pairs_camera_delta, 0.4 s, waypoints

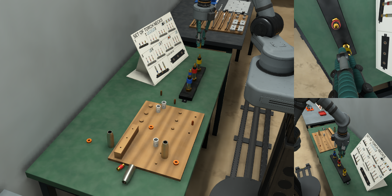R 277 -288 1563, 0 82 57, -100 0 -1, 15. Base. Camera 892, 0 -82 -58

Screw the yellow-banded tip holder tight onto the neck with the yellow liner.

position x=+19 y=+2 z=+74 rotation rx=+0.7 ry=-5.0 rz=-3.6 grip=-15 | base forward=+0 left=+0 turn_left=+0.0
